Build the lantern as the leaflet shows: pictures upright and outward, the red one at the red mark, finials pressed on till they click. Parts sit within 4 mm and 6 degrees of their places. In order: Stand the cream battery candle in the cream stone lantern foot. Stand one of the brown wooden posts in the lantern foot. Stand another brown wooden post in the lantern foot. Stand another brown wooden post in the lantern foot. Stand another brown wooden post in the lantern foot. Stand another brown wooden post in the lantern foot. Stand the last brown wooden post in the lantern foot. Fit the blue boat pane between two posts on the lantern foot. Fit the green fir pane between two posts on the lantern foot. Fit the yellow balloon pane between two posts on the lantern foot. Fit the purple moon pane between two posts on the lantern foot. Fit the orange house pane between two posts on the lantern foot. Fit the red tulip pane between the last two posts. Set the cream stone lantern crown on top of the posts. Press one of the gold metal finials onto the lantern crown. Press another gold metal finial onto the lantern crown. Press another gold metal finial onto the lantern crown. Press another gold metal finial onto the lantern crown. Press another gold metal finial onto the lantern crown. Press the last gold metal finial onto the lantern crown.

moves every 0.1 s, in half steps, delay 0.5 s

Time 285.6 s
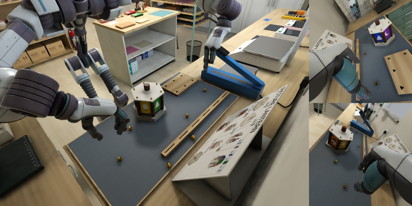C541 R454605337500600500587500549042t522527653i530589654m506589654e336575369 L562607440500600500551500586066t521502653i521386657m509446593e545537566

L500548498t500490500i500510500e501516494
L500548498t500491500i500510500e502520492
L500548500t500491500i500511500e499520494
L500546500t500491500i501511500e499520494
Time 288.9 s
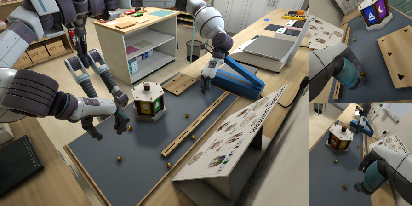C541 R454605338500600500587500549042t522527653i530589654m506589654e336575369 L562644439500600500551500586017t521468653i523416655m509446593e546554560

L502502502491500502500e498506510
L501502504489500506500
L500502500500500500500
L500504500504500499500
L499502496
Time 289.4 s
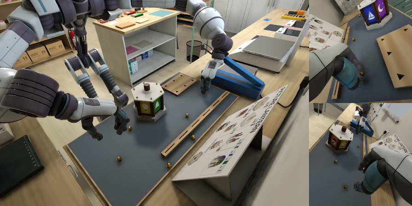C541 R454605338500600500587500549042t522527653i530589654m506589654e336575369 L562645439500600500551500586017t521468653i523416655m509446593e545554560

hold
hold
hold
L500502500498500502500t501499500i500501500
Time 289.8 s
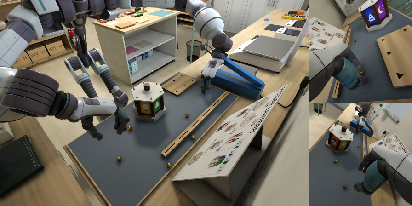C541 R454605338500600500587500549042t522527653i530589654m506589654e336574369 L562645439499600497551503586016t521467653i523416655m509446593e545554561

Lt500496500i500504500
L502502500
Lt500496500i500504500
Lt500495500i500504500
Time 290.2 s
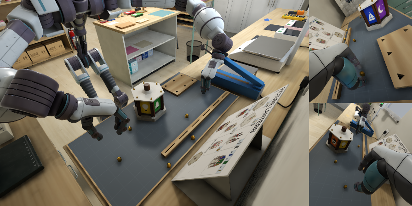C541 R454605338500600500587500549042t522527653i530589654m506589654e335574369 L562645439499600497551503586016t521468653i523416655m509446593e545554561

Lt500495500i500504500
Lt500494500i500504500
Lt500493499i500504500
Lt500492499i500505500
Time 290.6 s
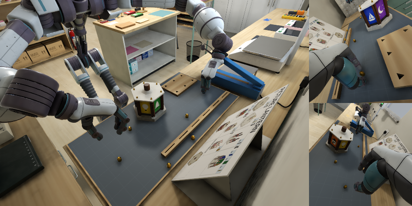C541 R454605338501600500587500549042t522527653i530589654m506589654e336574369 L562645440498600497551504586013t521466653i523420655m509446593e545555562

Lt500493499i500505500
Lt501494500i501505500
Lt500498499i500501499
Lt501494498i501505498m500500499
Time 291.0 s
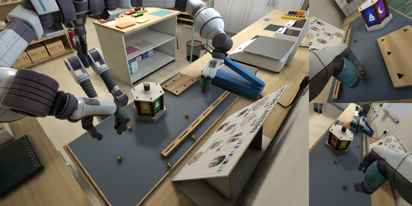C541 R454605338501600500587500549042t522527653i530589654m506589654e336574369 L562644440498600497551504586010t521465654i524424655m509446593e545555562

Lt501489497i501509497m500501496
Lt502486496i502511496
Li502510497m500500496
Lm500500496
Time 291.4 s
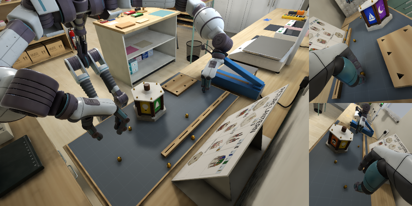C541 R454605338500600500587500549042t522527653i530589654m506589654e336574369 L562644440498600497551504586004t521461654i524428655m509446593e545555562

Lm500500496
Li501511497m500500496
Lm500500496
hold
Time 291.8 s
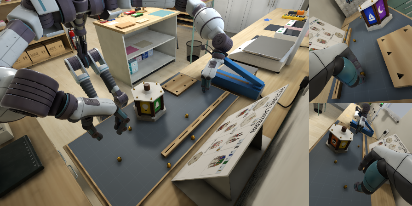C541 R454605338500600500587500549042t522527653i530589654m506589654e336574369 L562645440498600497551504586002t521460653i524429654m509447589e545555562

Li502511496m500500496
hold
hold
L498490498m500498499
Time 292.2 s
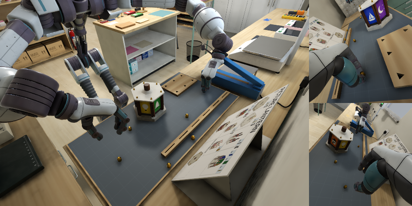C541 R454605338500600500587500549042t522527653i530589654m506589654e336574369 L562645440498600497551504586002t521460653i524429655m509446583e545555562

L498474498
L496450497t501489497i501509497
L488438498t501493498i501505498
L471438494t501494499m500500501
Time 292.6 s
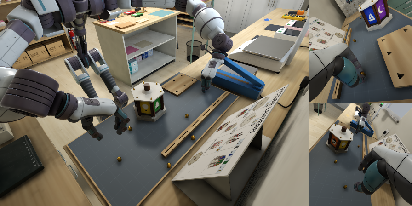C541 R454605338500600500587500549042t522527653i530589654m506589654e336574369 L562645439498600497551504586002t521460653i524429655m509446580e545555562

L453446491i501505499
L439458488t501495499m500501502e502470511
L432462485t501494498e501470506
L428464484t502493498i501508497e501474504
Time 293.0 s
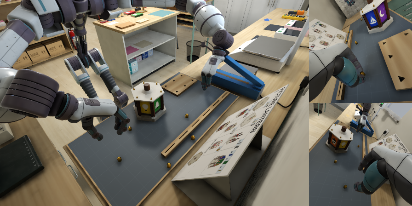C541 R454605337500600500587500549042t522527653i530589654m506589654e336574369 L561637439498600496551504586003t521459653i524428655m509444579e545552564

L428456482t502492498i501509497m500499499e500472500
L425466487t502490498i501510497m500499498e500476498
L427460486t501489497e498472498
L427464486t502488496i502511496e499476494
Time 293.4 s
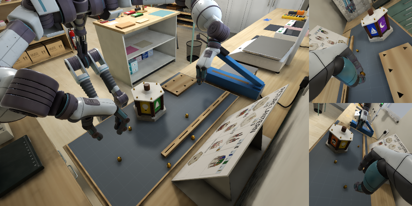C541 R454606338500600500587500550042t522527653i530589654m506589654e336576369 L550628437498600497551504586003t521459653i524428655m509445581e546546566

L430462484t502489497e500474492
L427466486t502488497e500476490
L428462484t501489497i501510497e499472485
L428458484t502488497i502511497e498470487
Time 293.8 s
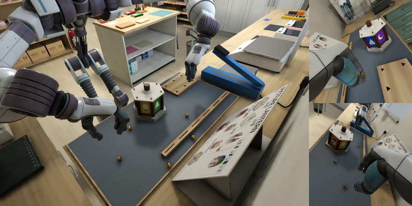C541 R454605337501600500587499549042t522527653i530589654m506589654e336575369 L538620434499600496551504586003t521459653i524428655m509444580e546542566

L428460484e498470479
L427472486t501492498i501508497m500500499e498474477
L426476482t501493499i500507498e499474473
L424488483t501494499i500506498e498476469
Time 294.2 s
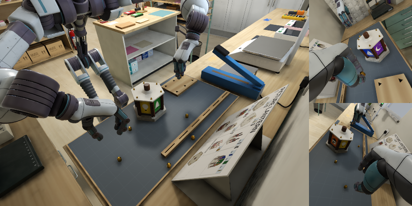C541 R454605337500600500587500549042t522527653i530589654m506589654e336575369 L521612431498600497551504586003t521459653i524429655m509444579e545535564

L420494484t502494499i501505499m500500501e497478465
L420500484m500500502e496480458
L422502483t501494498e496480458
L426504482m500501502e494480456
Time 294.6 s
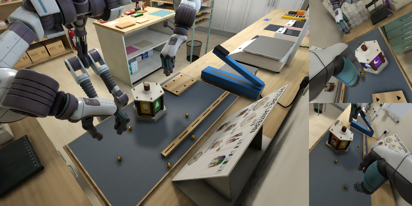C541 R454605338500600500587500549042t522527653i530589654m506589654e336576368 L507606428498600496550504586003t521460653i524428655m509444578e545529559

L430514484e494484456
L443516489
L465512493
L484506499
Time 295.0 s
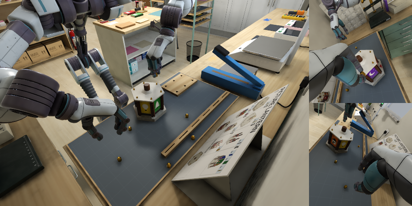C541 R454605338500600500587500549042t522527653i530589654m506589654e336575369 L493605425498600497551504586003t522460654i524428655m509444580e544526553

L496504501
L500500500
hold
hold
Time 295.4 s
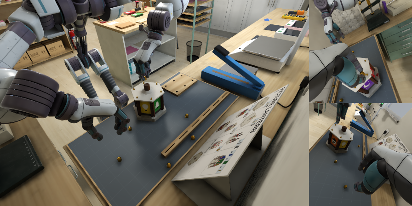C541 R454605337501600500587500549042t522527653i530589654m506589654e336576368 L479608422498600497551504586003t522459653i524428655m509445581e543522543

hold
hold
L500502500498500502500
L500506500
L500508500
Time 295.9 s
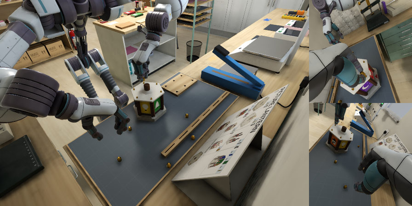C541 R454605338500600500587500549042t522527653i530589654m506589654e336576368 L479608422498600496551504586003t522459653i524428655m509445581e543522543

L500508500
L500508500
L500506500
L500504500
